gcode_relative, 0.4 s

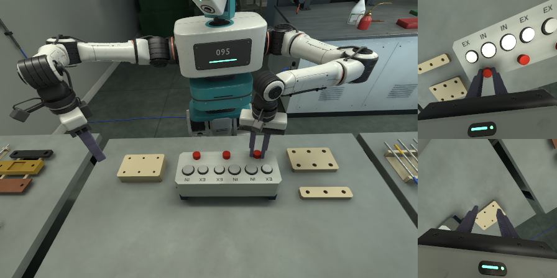R 420 -432 228, 0 0 -100, -82 -57 0, 55. L 424 76 136, 0 0 -100, -33 -94 0, 25. Base. Camera 858 -93 664, -71 1 -71, 9 99 -7

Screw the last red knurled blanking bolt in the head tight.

T2 G91 G1 X-0.6 Y-0.4 Z-0.2 A0.0 B0.0 C-43.2 S0.2
